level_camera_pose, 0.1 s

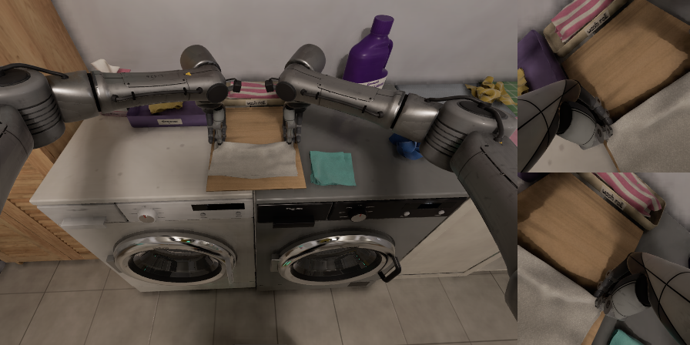R 95 512 576, 1 89 -46, -1 46 89, 0, tips 19 50 132, 26 62 136, 6 60 134, -11 56 131. L -120 512 573, 1 89 -46, 0 -46 -89, 0, tips 18 -48 132, 25 -62 135, 6 -60 135, -11 -56 131. Base. Head 0 49. Camera 553, 0 76 65, 100 0 0
R524628394501589454499546589000t500500500i500500500m500500500r500500500 L470628393501589454500454411000t500500500i500500500m500500500r500500500 B500500500 E500500

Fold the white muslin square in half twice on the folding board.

R524629396501590456499544590000t501514494i497489496m500497499r500501500 L471629395500590457501457410000t501487494i498511496m500504498
